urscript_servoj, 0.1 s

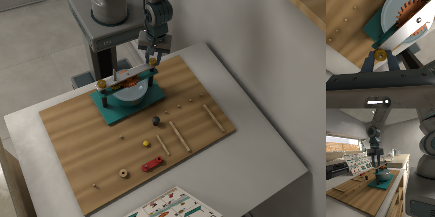R joints -8 10 -4 135 1 35 39, 395 23 187, 0 0 -100, -58 -81 0, 29. Torso joints 579. Base. Camera 927 -333 954, -38 33 -87, 50 86 11
servoj([-0.1427, 0.1772, -0.0749, 2.3576, 0.0144, 0.6045, 0.6772])
rq_move(188)
set_torso([0.579])
set_base([0.000, 0.000, 0.0000])

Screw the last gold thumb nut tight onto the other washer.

servoj([-0.1468, 0.1776, -0.0790, 2.3574, 0.0155, 0.6045, 0.7025])
rq_move(255)
set_base([0.000, 0.000, 0.0002])
